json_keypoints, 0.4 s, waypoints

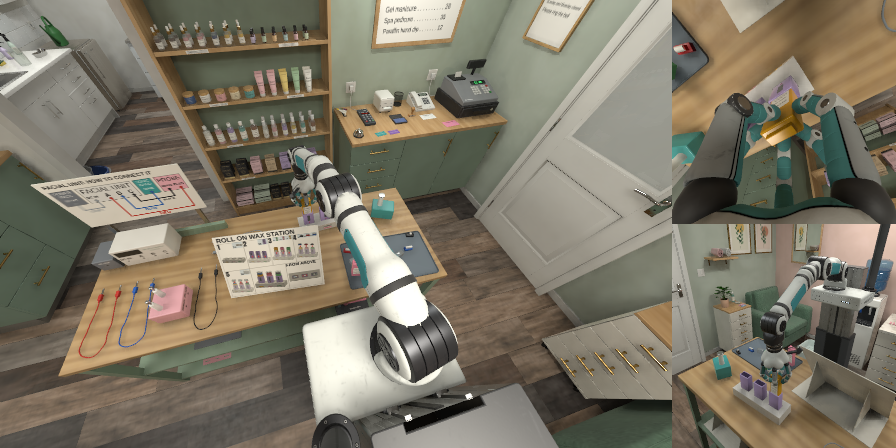R 770 128 205, -7 0 -100, 100 4 -7, 24, tips 0 -20 143, 27 -8 147, 12 16 143, -11 16 143, -29 -9 146. Base. Head -14 53. Camera 17 170 1003, 58 -15 -80, -25 -97 0
{"arm": {"points": [778.2, 128.3, 325.1, 748.5, 127.4, 206.8, 792.0, 129.2, 203.9], "thumb": [0.0, -20.3, 142.9], "index": [27.1, -8.3, 146.7], "middle": [11.6, 15.9, 143.0], "ring": [-11.4, 15.8, 142.8], "little": [-29.3, -9.2, 146.5]}, "base": [0.0, 0.0, 0.000], "head": [-0.249, 0.920]}

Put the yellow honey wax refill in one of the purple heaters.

{"arm": {"points": [777.4, 128.1, 315.4, 755.0, 127.5, 196.7, 783.9, 128.7, 194.7], "thumb": [0.0, -17.6, 141.5], "index": [9.1, -3.8, 138.5], "middle": [9.4, 9.2, 139.9], "ring": [-8.6, 9.7, 139.4], "little": [-10.3, -4.8, 138.5]}, "base": [-0.2, 0.2, 0.000]}
